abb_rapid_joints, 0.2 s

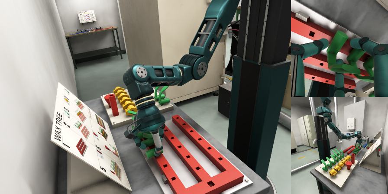R joints -16 35 72 36 -96 114, 538 193 928, -3 -6 -100, 1 -100 6, 48, tips 0 -32 153, 28 16 152, -28 16 152. Torso joints 746. Base. Camera 688 685 1369, -26 -86 -44, -93 34 -13
MoveAbsJ [-16.3,34.7,72.4,35.7,-95.7,113.6], vmax, fine, tool0;
g_MoveTo 48.1;
Set_thumb [0.0,-32.3,152.5];
Set_index [28.0,16.2,152.4];
Set_middle [-28.0,16.2,152.4];
Set_torso [745.5];
Set_base [0.0,0.0,0.0];

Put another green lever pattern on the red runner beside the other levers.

MoveAbsJ [-18.2,33.7,81.5,32.5,-100.3,111.4], vmax, fine, tool0;
g_MoveTo 47.9;
Set_thumb [0.0,-33.0,152.2];
Set_index [28.2,15.9,152.3];
Set_middle [-27.5,16.0,152.4];
